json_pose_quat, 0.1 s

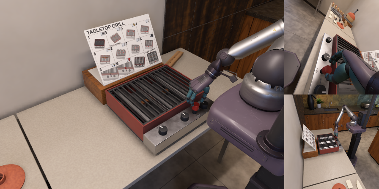R 325 -47 151, 2 -1 -100, 28 96 0, 40, tips 15 19 125, 24 74 126, 6 74 125, -10 40 66, -21 39 59. Base. Camera -126 641 833, 61 -48 -64, -62 -79 1
{"arm": {"position": [0.325, -0.047, 0.151], "rotation": [0.010, 0.142, 0.990, -0.004], "gripper": 0.040, "thumb": [0.015, 0.019, 0.125], "index": [0.024, 0.074, 0.126], "middle": [0.006, 0.074, 0.125], "ring": [-0.010, 0.040, 0.066], "little": [-0.021, 0.039, 0.059]}, "base": [0.000, 0.000, 0.000]}

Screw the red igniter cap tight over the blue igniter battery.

{"arm": {"position": [0.326, -0.048, 0.152], "rotation": [0.008, -0.123, 0.992, -0.004], "thumb": [0.015, 0.020, 0.125], "middle": [0.006, 0.075, 0.125]}}
